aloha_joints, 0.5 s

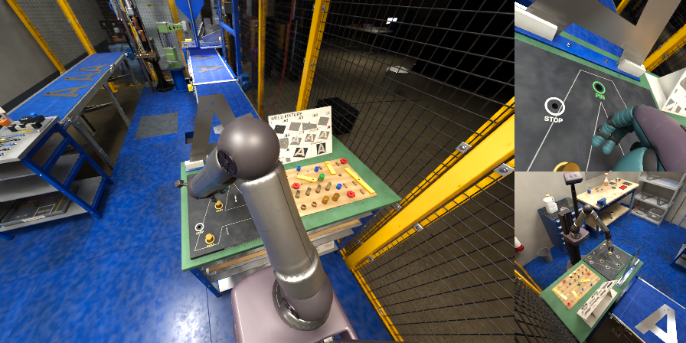R joints -25 32 7 109 -67 38 113, 519 171 106, 1 0 -100, 88 -47 0, 38, tips 14 20 124, 24 73 125, 6 74 125, -10 41 66, -22 39 60. Torso joints 721. Base. Camera 19 132 758, 66 -20 -72, -29 -96 0
[-0.442, 0.559, 0.118, 1.897, -1.166, 0.662, 1.974, 0.40, 0.014, 0.020, 0.124, 0.024, 0.073, 0.125, 0.006, 0.074, 0.125, -0.010, 0.041, 0.066, -0.022, 0.039, 0.060, 0.721, 0.000, 0.000, 0.000]

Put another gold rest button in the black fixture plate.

[-0.241, 0.333, 0.017, 2.142, -1.247, 0.422, 1.808, 0.39, 0.015, 0.020, 0.124, 0.024, 0.073, 0.125, 0.006, 0.074, 0.125, -0.010, 0.041, 0.066, -0.021, 0.039, 0.060, 0.721, 0.000, 0.000, 0.000]
